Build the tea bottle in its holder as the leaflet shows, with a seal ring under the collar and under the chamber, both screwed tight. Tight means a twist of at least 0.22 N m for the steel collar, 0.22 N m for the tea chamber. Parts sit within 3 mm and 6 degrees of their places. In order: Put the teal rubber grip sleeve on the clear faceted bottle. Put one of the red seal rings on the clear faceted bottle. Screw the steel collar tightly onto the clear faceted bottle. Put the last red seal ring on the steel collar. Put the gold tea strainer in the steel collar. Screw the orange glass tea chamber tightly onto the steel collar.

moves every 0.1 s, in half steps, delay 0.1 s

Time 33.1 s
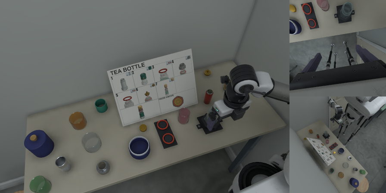C553 R564673347500600500593500536110e645654336

hold
R500496500
R500484500e500484500
R500468500e500466500
R500452500e500452500
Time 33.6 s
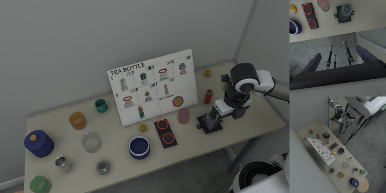C553 R564671348500600500593500536110e645653336

R500444500e498448500
R500446500e498450500
R500452500e498454502
R500456500e500456500
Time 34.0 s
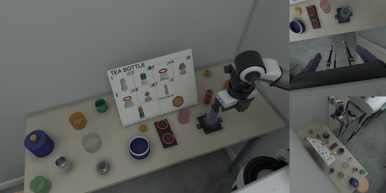C553 R564661347500600500593500536110e644643336

R500458500e500458500
R500458500e500458500
R500462500e500460500
R500472500e502466500
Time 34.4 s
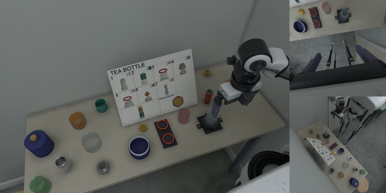C553 R564651347500600500593500536110e644634336

hold
hold
R500500500
hold
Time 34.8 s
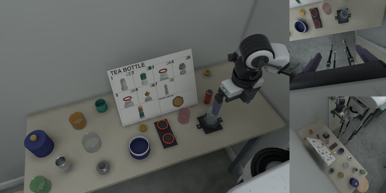C553 R564649347500600500593500536110e645629336

hold
hold
B500504500
B500510500
B500517500
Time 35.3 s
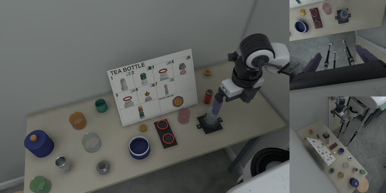C553 R564648347500600500593500536110e644629335

B500524500
B500530500
B500535500
B500539500
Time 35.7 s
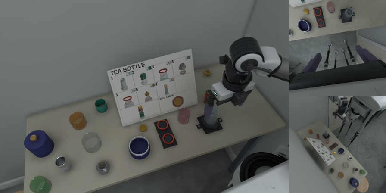C553 R556648344500600500593500536110e636629332

B500541500
B500542500
B500541500
B500540500
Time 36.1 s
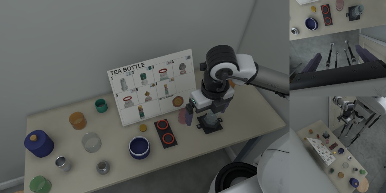C553 R540648338500600500593500536110e620629326

B500537500
B500533500
B500527500
B500521500
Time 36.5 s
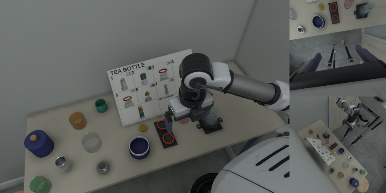C553 R525648332500600500593500536110e606629321

B500514500
B500507500
hold
hold
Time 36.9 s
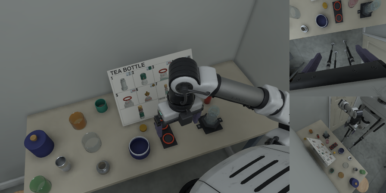C553 R519648330500600500593500536110e599629318

hold
hold
R487510513500506500466e498480492
R473522529500512500500e490462490
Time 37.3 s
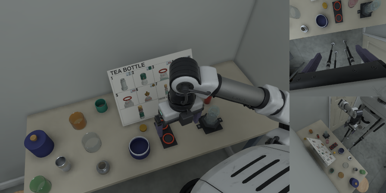C553 R519648330500600500593500536110e600629318

R452530544500518500500
R435534553500520500500e456466536
R425538560502522500500
R423542560502522500500e441490563
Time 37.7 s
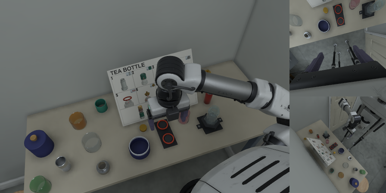C553 R510654338500600499597500525087e594622321

R423544560502522502500
R421546560502522502500
R421546562502522500500
R421544562502522500500
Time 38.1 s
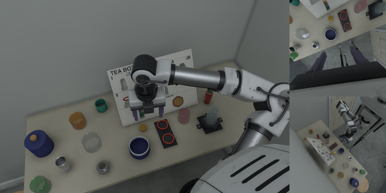C553 R494663350500600499600500510076e581620333

R421548560502522502500e429518555
R421554554502522502500
R421554554500522502500
R423548556502522500500
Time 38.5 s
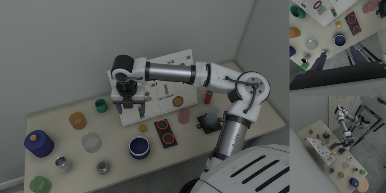C553 R480672361500600500600500496076e566622344

R425548560502522500500
R427552563502522502500
R427554567502522502500
R429550569502522500500
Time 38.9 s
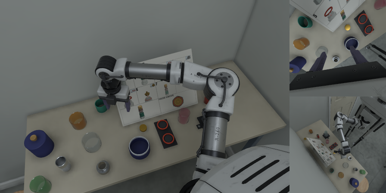C553 R463684375500600500598500478076e550627352

R427550567500522500500
R427552567502522502500
R429556569502522502500
R432560575502522500500
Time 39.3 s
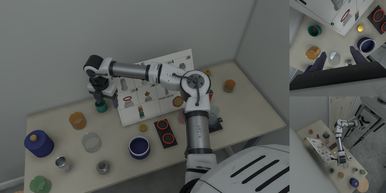C553 R448694388500600499593500463076e532634357

R438564575502522500500
R446566576502522500500
R457564570502522502500
R467560560502520502500
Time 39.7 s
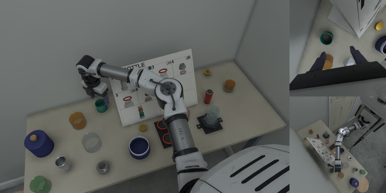C553 R435707404501600500586499449076e512644358

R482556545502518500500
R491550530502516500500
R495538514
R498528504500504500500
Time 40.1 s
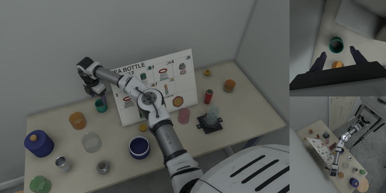C553 R431717413500600500579500439076e499653355

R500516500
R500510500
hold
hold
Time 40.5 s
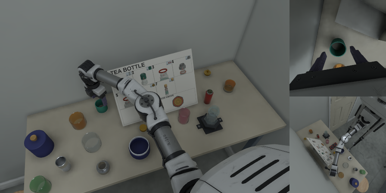C553 R430722414500600500578500437076e498655355

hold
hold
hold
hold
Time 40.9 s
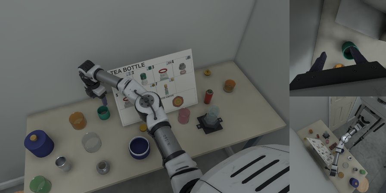C553 R430722414500600500578500437076e498655355

hold
hold
hold
R507492482
R514484461
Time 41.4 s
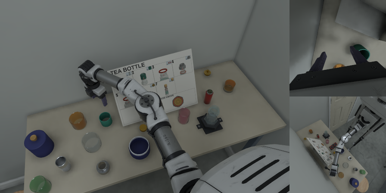C553 R430722414500600500578500437076e498655355

R521478443
R525476433
R527480431
R527488433
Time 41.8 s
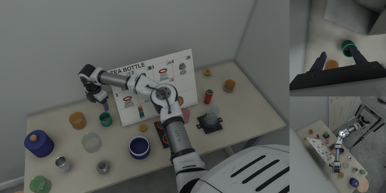C553 R435718402500600501578500437076e512650358

R521508445
R514526461
R507532480498502500500
R502524494
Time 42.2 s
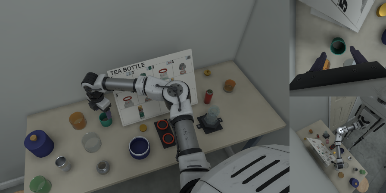C553 R439721392500600500578500437076e521647359

R500514500
R500508500
R500504500
hold
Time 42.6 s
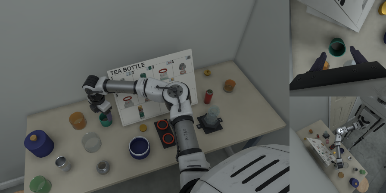C553 R439723392500600500577500436076e522649360

hold
R500510500
R498522502
R498534502
R500538502
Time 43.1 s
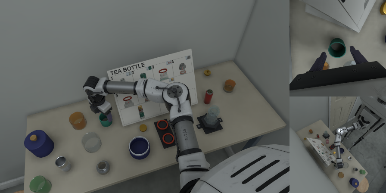C553 R439725392500600500577500436076e521650360

R502534500
R500526500
R498514500
hold
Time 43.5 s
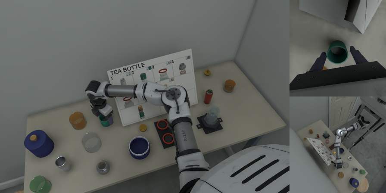C553 R439732392500600500577500436076e521654360

R500500500
R502500500500500500476
hold
R500500500
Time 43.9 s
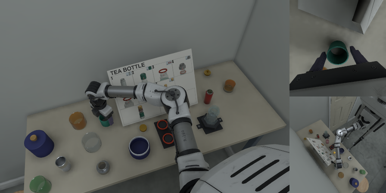C553 R439733392500600500577500436076e520654360

hold
hold
hold
R500498500
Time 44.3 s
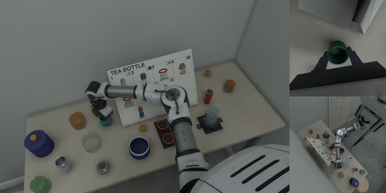C553 R438733392500600500577500436058e520654360

R498488500
R498476500
R500464500
R500458502
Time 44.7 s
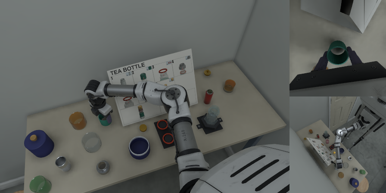C553 R438730392500600500577500436058e520653360

R500470502
R500488502
hold
hold
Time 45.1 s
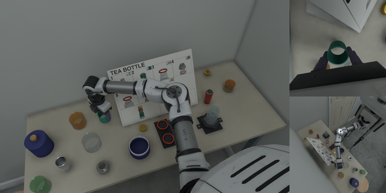C553 R438725392500600500577500436058e521650360

R500478500500502500500
R504454496500504500500
R517434487500506500500
R535426478500508500500
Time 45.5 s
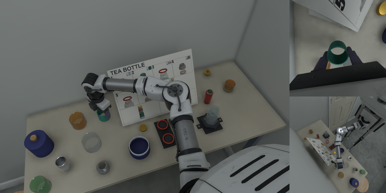C553 R439719392500600500576500435058e522648359

R560430467500508500500
R580442460500508500500
R594454458498508500500
R598458461498508500500
